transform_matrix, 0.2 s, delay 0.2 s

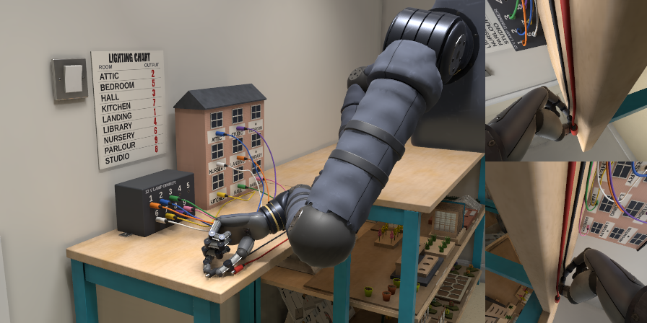R 430 -233 790, 3 -88 -47, 100 4 0, 6, tips 15 32 124, 15 62 125, 6 44 74, -10 40 66, -22 39 59. L 407 333 790, -6 88 -47, -100 -7 0, 6, tips 15 -32 125, 16 -62 125, 6 -44 74, -10 -40 66, -21 -39 59. Base. Camera -183 1057 1199, 57 -79 -21, -81 -58 -1
right matrix: -0.020 0.999 0.031 0.430 0.472 0.036 -0.881 -0.233 -0.882 -0.003 -0.472 0.790; gripper: 0.006; thumb: 0.015 0.032 0.124; index: 0.015 0.062 0.125; middle: 0.006 0.044 0.074; ring: -0.010 0.040 0.066; little: -0.022 0.039 0.059
left matrix: 0.036 -0.997 -0.062 0.407 -0.470 -0.071 0.880 0.333 -0.882 -0.003 -0.471 0.790; gripper: 0.006; thumb: 0.015 -0.032 0.125; index: 0.016 -0.062 0.125; middle: 0.006 -0.044 0.074; ring: -0.010 -0.040 0.066; little: -0.021 -0.039 0.059
base: 0.000 0.000 0.000

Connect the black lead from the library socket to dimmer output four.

right matrix: -0.023 0.999 0.029 0.429 0.473 0.036 -0.881 -0.234 -0.881 -0.007 -0.473 0.789; gripper: 0.000; thumb: 0.016 0.041 0.121; index: 0.017 0.052 0.122; middle: 0.006 0.044 0.072; ring: -0.010 0.040 0.064; little: -0.021 0.039 0.058
left matrix: 0.035 -0.997 -0.062 0.407 -0.470 -0.071 0.880 0.332 -0.882 -0.002 -0.471 0.789; gripper: 0.004; thumb: 0.015 -0.035 0.125; index: 0.015 -0.060 0.126
